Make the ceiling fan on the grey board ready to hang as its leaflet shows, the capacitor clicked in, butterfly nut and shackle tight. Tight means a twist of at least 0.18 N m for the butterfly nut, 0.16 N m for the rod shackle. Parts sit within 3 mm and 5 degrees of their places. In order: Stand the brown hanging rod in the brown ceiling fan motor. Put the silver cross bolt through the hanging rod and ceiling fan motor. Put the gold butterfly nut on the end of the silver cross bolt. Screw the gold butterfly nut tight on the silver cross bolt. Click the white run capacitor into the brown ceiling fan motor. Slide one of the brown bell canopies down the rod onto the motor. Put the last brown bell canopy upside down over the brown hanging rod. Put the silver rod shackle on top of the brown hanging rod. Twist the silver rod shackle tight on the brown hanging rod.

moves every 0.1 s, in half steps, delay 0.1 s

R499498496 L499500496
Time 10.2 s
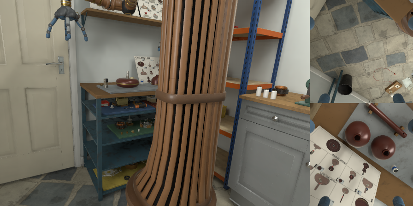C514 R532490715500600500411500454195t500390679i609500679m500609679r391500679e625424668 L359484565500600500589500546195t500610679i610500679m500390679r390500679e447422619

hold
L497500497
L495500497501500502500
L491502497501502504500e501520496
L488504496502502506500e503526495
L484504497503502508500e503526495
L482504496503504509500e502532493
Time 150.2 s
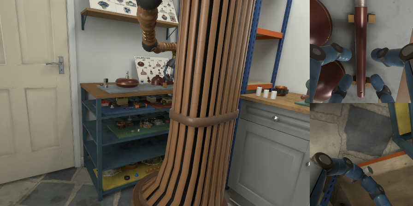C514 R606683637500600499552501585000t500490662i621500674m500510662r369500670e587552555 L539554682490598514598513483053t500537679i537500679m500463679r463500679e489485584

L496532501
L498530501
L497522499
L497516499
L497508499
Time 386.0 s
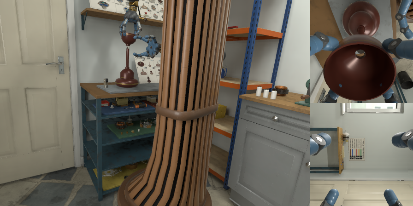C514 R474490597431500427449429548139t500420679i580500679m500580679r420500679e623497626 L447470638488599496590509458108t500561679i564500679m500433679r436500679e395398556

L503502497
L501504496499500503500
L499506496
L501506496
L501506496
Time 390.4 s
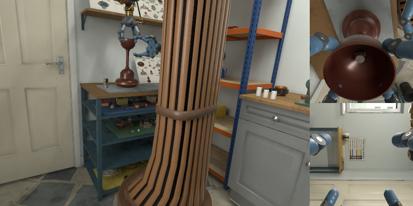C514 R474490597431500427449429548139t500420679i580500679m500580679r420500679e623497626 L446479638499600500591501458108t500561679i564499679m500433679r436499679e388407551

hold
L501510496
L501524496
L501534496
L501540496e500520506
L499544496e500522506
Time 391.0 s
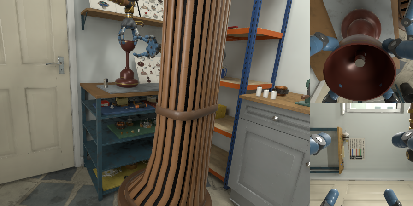C514 R474490597431500427449429548139t500420679i580500679m500580679r420500679e623497626 L446484638499600500591501458108t500561679i564499679m500433679r436499679e387410552

L499544496r514497497e497526503
L499546496e497528503
L499546496e500528506
L499544498e500528506
L501542496e499526504
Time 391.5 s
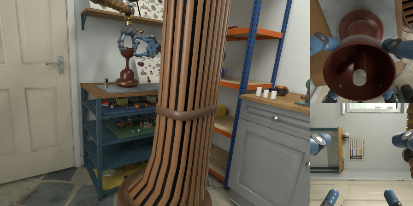C514 R474490597431500427449429548139t500420679i580500679m500580679r420500679e623497626 L445497638499600500591501458108t500560679i564500679m500433679r436499678e387416553

L501534496e499524503
L501528496e502520506
L501522496e501514504
L501514496e501510502
hold
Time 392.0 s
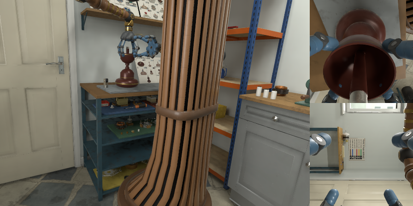C514 R474490597431500427449429548139t500420679i580500679m500580679r420500679e623497626 L445507638499600500591501458108t500560679i564499679m500433679r436499678e386421553

L501500497
L501498497
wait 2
L499500496
L499504496t500495499i488498498r513498498
L501506496
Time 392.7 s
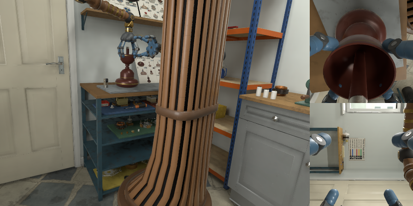C514 R474490597431500427449429548139t500420679i580500679m500580679r420500679e623497626 L445508638499600500591501458108t500560679i564499679m500433679r436499678e386422553

L501506497
L501506497
L501506497
L501506496
L498506494
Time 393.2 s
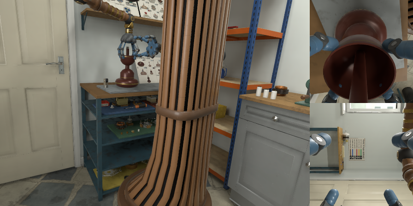C514 R474490597431500427449429548139t500420679i580500679m500580679r420500679e623497626 L446511638499600500591501458108t500560679i564499679m500433679r436499678e386423554

L501498496
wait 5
Li490498498m499512498r511498498
Lt500498500i496499500m500505500r505499500
Lt500501500i501500500m500499500r499500500
Li501500500m500499500r499500500
Lt500502500i502500500m500499500r498500500
Lt500502500i502500500m500498500r498500500
Lt500505500i504500500m500496500r496500500
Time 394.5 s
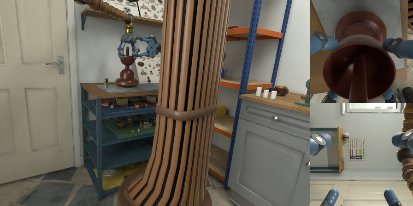C514 R474490597431500427449429548139t500420679i580500679m500580679r420500679e623497626 L446511638499600500591501458112t500562679i566499679m500430679r434499679e386424554

Lt500512500i509500500m500490500r491501500
Lt500513500i510501500m500490500r490501500
L499498496m500494500
Lm500499500
Lm500502500
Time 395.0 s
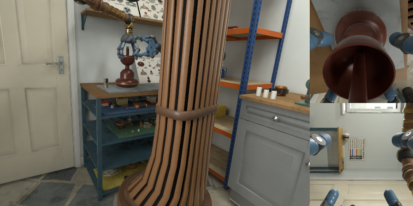C514 R474490597431500427449429548139t500420679i580500679m500580679r420500679e623497626 L446511638499600500591501458135t500576679i576500679m500420679r424500679e386424554

Lt500501500
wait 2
L501488497
L501474497
L499460496
L498450494
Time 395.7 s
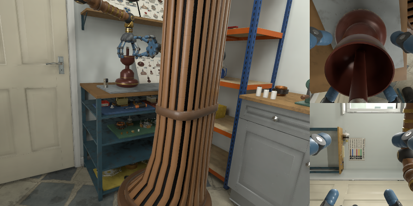C514 R474490597431500427449429548139t500420679i580500679m500580679r420500679e623497626 L446508638499600500591501458135t500577679i577500679m500422679r423500679e386423553

L499438496e504468499
L501430497e506462500
L499426496e506464498
L497426497e505466496
L497434497e506470498
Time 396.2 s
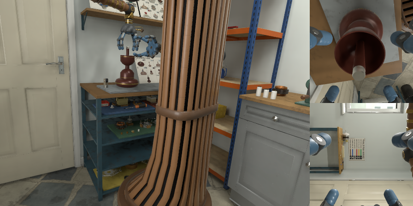C514 R474490597431500427449429548139t500420679i580500679m500580679r420500679e623497626 L445491637499600500591501458135t500577679i577500679m500422679r423500679e386413552

L499444498e506476500
L501466496e504486501
L501486496e503496501
hold
hold
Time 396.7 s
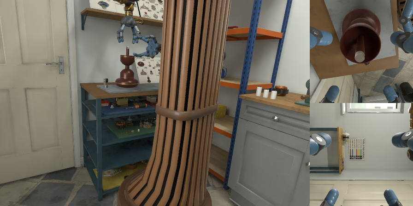C514 R474490597431500427449429548139t500420679i580500679m500580679r420500679e623497626 L445479637499600500591501458135t500577679i577500679m500422679r423500679e387407551

L483500493501506497500t500498500i498500500m500501500r502500500
L462502487505514496500t500492500i493500500m500507500r508500500
L443506481505522496500t500488500i488500500m500512500r512500500
L431514477505530496500t500488500i488500500m500512500r512500500e462522456
L422530476505538496500t500488500i488500500m500512500r512500500e456530445
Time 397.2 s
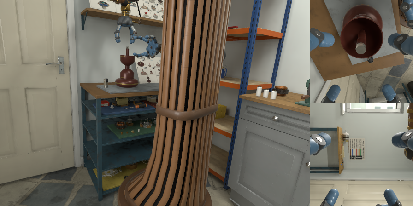C514 R474490597431500427449429548139t500420679i580500679m500580679r420500679e623497626 L438480636501600502586500449122t500570679i571500679m500428679r430500679e382410545

L420546470505546496500t500488500i488500500m500512500r512500500e456544443
L426562462503552497500t500488500i488500500m500512500r512500500e458556444
L435578457499554498500t500488500i488500500m500512500r512500500e467556452
L446590459500552500500t500488500i488500500m500513500r512500500e474562460
L458596463500550500500t500488500i488500500m500513500r512500500e482564470
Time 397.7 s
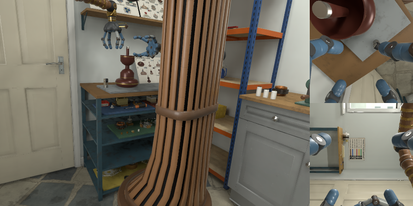C514 R474490597431500427449429548139t500420679i580500679m500580679r420500679e623497626 L417495627506600504555500417085t500551679i553500679m500446679r448500679e370422529

L466600467499548503500t500489500i487500500m500513500r512500500e489554480
Re495508504 L473602469499544504500t500495500i494500500m500506500r505500500e493552485
L480596473500540506500t500496500i494500500m500506500r505500500e496546489
L489590474501534508500t500498499i496500498m500504498r503500499e501544497
L493578479501528508500t500495498i492500497m500508497r508500497e502534499
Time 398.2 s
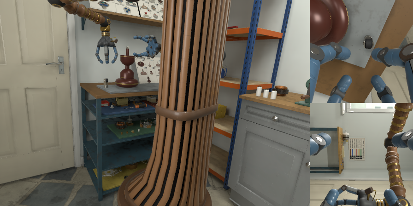C514 R474490597431500427449429548139t500420679i580500679m500580679r420500679e623498626 L408523619505600500513500401057t500537679i539500679m500461679r461500679e367437523

L493562485502522506500t500499500i499500500m500501500r501500500e503526501
L495546491501512504500t500498499i497500499m500504499r503500499
L498530494501506504500t500496499i494500498m500507498r506500498
L499514496t500501501i501500501m500499501r499500501
hold
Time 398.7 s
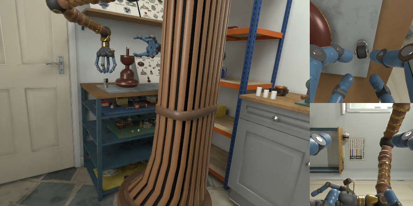C514 R474490597431500427449429548139t500420679i580500679m500580679r420500679e623498626 L406539616500600500495500400045t500533677i532500677m500468677r467500677e367444522

L499500496500500500500i505500502
hold
L501498497t500501500
hold
hold
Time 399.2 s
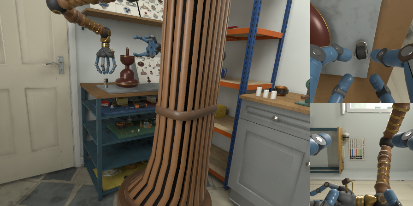C514 R474490597431500427449429548139t500420679i580500679m500580679r420500679e623498626 L406540616500600500495500400051t500535679i536500679m500465679r465500679e367444522

L501516496
L501534496
L501546497
L502548499e507524508
L502546499
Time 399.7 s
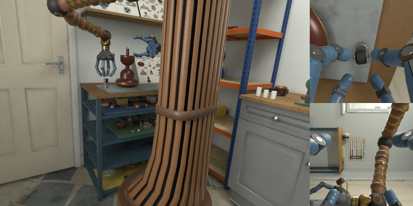C514 R474490597431500427449429548139t500420679i580500679m500580679r420500679e623498626 L406546616500600500495500400051t500536679i536500679m500465679r464500679e368449523

L499544498
L499540496
L499538496
L498538494
L499536496e508520506
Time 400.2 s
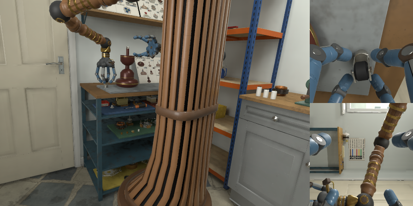C514 R474490597431500427449429548139t500420679i580500679m500580679r420500679e623498626 L406559616500600500495500400051t500536679i536500679m500465679r464500679e370455524

L501530497e507512508
L501522497
L501512497
hold
hold
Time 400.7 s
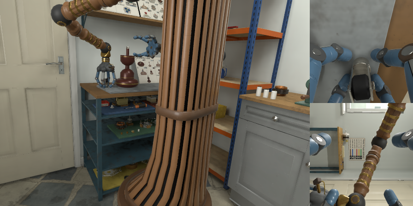C514 R474490597431500427449429548139t500420679i580500679m500580679r420500679e623498626 L406566616500600500495500400051t500536679i536500679m500465679r464500679e371459525

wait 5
Lt500495500i495500500m500504500r504500500
hold
Lt500495500m500505500r505500500
L499500498t500495500i495500500m500505500r505500500
Lt500495500i495500500m500505500r505500500
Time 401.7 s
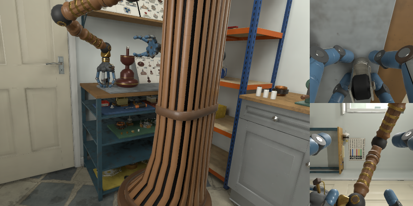C514 R474490597431500427449429548139t500420679i580500679m500580679r420500679e623498626 L406566616500600500495500400042t500530679i531500679m500469679r469500679e371459525

Lt500495500i495500500m500505500r505500500
Lt500495500i495500500m500505500r505500500
Lt500498500i495500500m500505500r505500500
Lt500501500i495500500m500505500r505500500
Li499500500m500502500r505500500
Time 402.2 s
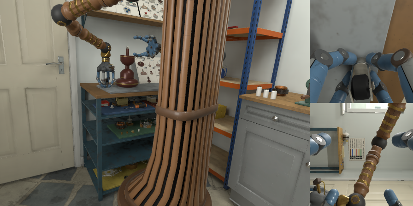C514 R474490597431500427449429548139t500420679i580500679m500580679r420500679e623498626 L406566616500600500495500400029t500525679i525500679m500476679r476500679e371459525

Lt500496498i496500498m500504498r504500498
Lt500491496i489499494m500511494r510500494
Lt500487494i482499490m500517490r516500490
Lt500488494i482500490m500517490r517500490
hold
Lm500516491
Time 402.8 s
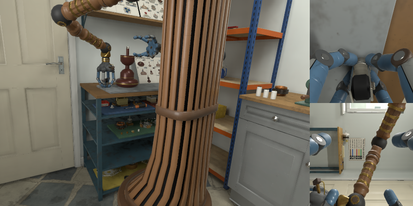C514 R474490597431500427449429548139t500420679i580500679m500580679r420500679e623498626 L406567616500600500495500400025t500523678i523500678m500478678r478500678e371459525

Li483499491m499516492r516500492
hold
L501488497
L501468497
L501446497500496500500
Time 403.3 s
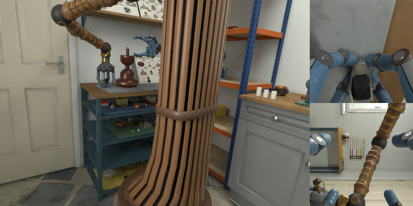C514 R474490597431500427449429548139t500420679i580500679m500580679r420500679e623498626 L406566616500600500495500400025t500523678i523500678m500478678r478500678e371459525

L502428499499492498500e492462501
L501414504499476496500e492458501
L500404506496454493500e494464502
L501400510495438491500e494466502
L503398514497432491500e497468505
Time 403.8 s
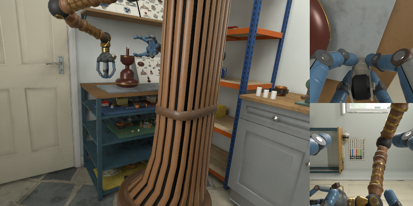C514 R474490597431500427449429548139t500420679i580500679m500580679r420500679e623498625 L407546617503600499515499401025t500523678i523500678m500478678r478500678e368449524

L510396516495432491500e497462505
L516394516495432491500e500454513
Re496498506 L528394516494434494500
L539392516493436498500
L547396516492440501500
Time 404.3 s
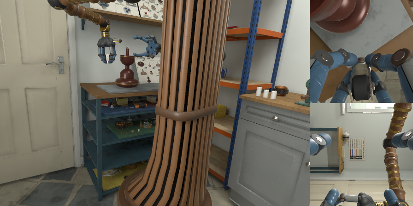C514 R474490597432500427449429548139t500420679i580500679m500580679r420500679e623498626 L411517622511599500572492431025t500523678i523500678m500478678r478500678e368436525

L554402516492442503500
L559402520493440504500
L567406524494438506500e537432555
L573412528496438506500e542432556
L577422533498440507500e549440559
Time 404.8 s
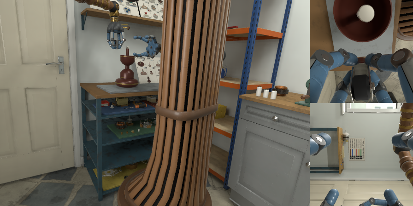C514 R474490597432500427449429548139t500420679i580500679m500580679r420500679e623497626 L426490628507600498598492483025t500523678i523500678m500478678r478500678e374419536

L572440533500444506500e551450559
L561464530501452508500e549462553
L543488521500466506500
L522512509501480504500
L506520500
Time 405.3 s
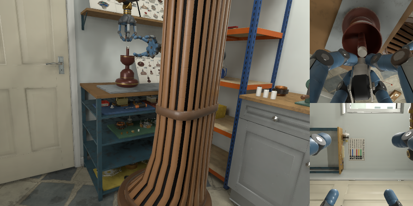C514 R474490597432500427449429548139t500420679i580500679m500580679r420500679e623497626 L444477638501600499595499531025t500523678i523500678m500478678r478500678e387407550

L501512496502498499500
L501500496t500488494i483498491r515500492
hold
hold
hold
